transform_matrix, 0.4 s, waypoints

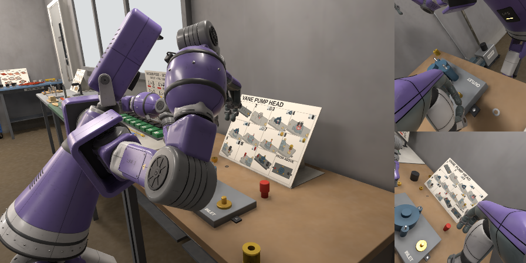R 332 -299 322, 0 0 -100, 91 42 0, 52, tips 15 13 124, 23 80 125, 6 81 125, -10 40 66. L 342 113 69, 0 -2 -100, 22 98 -2, 0, tips 18 -38 106, 19 -56 108, 7 -43 74, -10 -40 66. Base. Camera -54 -909 517, 43 85 -30, 88 -47 -7
right matrix: -0.424 0.906 0.004 0.332 0.906 0.424 0.000 -0.299 -0.001 0.004 -1.000 0.322; gripper: 0.052; thumb: 0.015 0.013 0.124; index: 0.023 0.080 0.125; middle: 0.006 0.081 0.125; ring: -0.010 0.040 0.066
left matrix: -0.976 0.218 -0.002 0.342 0.218 0.976 -0.019 0.113 -0.002 -0.019 -1.000 0.069; gripper: 0.000; thumb: 0.018 -0.038 0.106; index: 0.019 -0.056 0.108; middle: 0.007 -0.043 0.074; ring: -0.010 -0.040 0.066
base: 0.000 0.000 0.000

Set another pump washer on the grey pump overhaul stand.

right matrix: -0.424 0.906 0.004 0.332 0.906 0.424 0.000 -0.300 -0.002 0.004 -1.000 0.322; gripper: 0.053; thumb: 0.015 0.012 0.124; ring: -0.010 0.041 0.065
left matrix: -0.891 0.453 -0.014 0.300 0.453 0.891 -0.026 0.133 0.001 -0.030 -1.000 0.026; gripper: 0.009; thumb: 0.018 -0.029 0.107; index: 0.017 -0.065 0.108
